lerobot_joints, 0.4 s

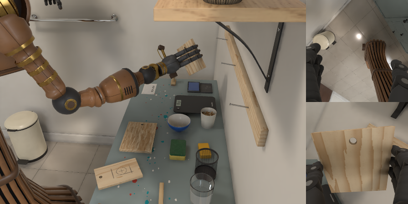R joints 16 9 79 95 0 -35, 771 -312 306, 100 -3 8, -7 -78 62, 125, tips 0 -75 145, 23 68 147, 0 68 147, -23 68 147. L joints -11 141 121 -48 57 -67, 435 370 487, 0 0 -100, 0 -100 0, 126, tips 0 76 145, 23 -74 147, 0 -74 147, -23 -74 147. Torso joints 911. Camera -31 -1119 777, 50 68 -53, 79 -61 -3
{"right_j1.pos": 15.7, "right_j2.pos": 8.6, "right_j3.pos": 78.8, "right_j4.pos": 94.7, "right_j5.pos": 0.1, "right_j6.pos": -34.7, "right_grip.pos": 99, "right_thumb_x.pos": 0.0, "right_thumb_y.pos": -75.2, "right_thumb_z.pos": 145.2, "right_index_x.pos": 23.0, "right_index_y.pos": 67.5, "right_index_z.pos": 147.3, "right_middle_x.pos": 0.0, "right_middle_y.pos": 67.6, "right_middle_z.pos": 147.3, "right_ring_x.pos": -23.0, "right_ring_y.pos": 67.7, "right_ring_z.pos": 147.2, "left_j1.pos": -10.7, "left_j2.pos": 140.8, "left_j3.pos": 120.9, "left_j4.pos": -48.1, "left_j5.pos": 56.7, "left_j6.pos": -67.1, "left_grip.pos": 100, "left_thumb_x.pos": 0.0, "left_thumb_y.pos": 75.8, "left_thumb_z.pos": 144.9, "left_index_x.pos": 23.0, "left_index_y.pos": -74.1, "left_index_z.pos": 146.5, "left_middle_x.pos": 0.0, "left_middle_y.pos": -74.1, "left_middle_z.pos": 146.5, "left_ring_x.pos": -23.0, "left_ring_y.pos": -74.1, "left_ring_z.pos": 146.5, "t1.pos": 911.0}

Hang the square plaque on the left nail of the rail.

{"right_j1.pos": 19.3, "right_j2.pos": 3.1, "right_j3.pos": 76.4, "right_j4.pos": 92.1, "right_j5.pos": 14.2, "right_j6.pos": -28.3, "right_grip.pos": 87, "right_thumb_x.pos": 0.0, "right_thumb_y.pos": -50.1, "right_thumb_z.pos": 152.1, "right_index_x.pos": 23.0, "right_index_y.pos": 54.5, "right_index_z.pos": 150.1, "right_middle_x.pos": 0.0, "right_middle_y.pos": 54.6, "right_middle_z.pos": 150.1, "right_ring_x.pos": -23.0, "right_ring_y.pos": 54.7, "right_ring_z.pos": 150.1, "left_j1.pos": -10.6, "left_j2.pos": 140.7, "left_j3.pos": 120.9, "left_j4.pos": -48.2, "left_j5.pos": 56.7, "left_j6.pos": -67.1, "left_grip.pos": 100, "left_thumb_x.pos": 0.0, "left_thumb_y.pos": 75.8, "left_thumb_z.pos": 144.9, "left_index_x.pos": 23.0, "left_index_y.pos": -74.1, "left_index_z.pos": 146.5, "left_middle_x.pos": 0.0, "left_middle_y.pos": -74.1, "left_middle_z.pos": 146.5, "left_ring_x.pos": -23.0, "left_ring_y.pos": -74.1, "left_ring_z.pos": 146.5, "t1.pos": 911.0}
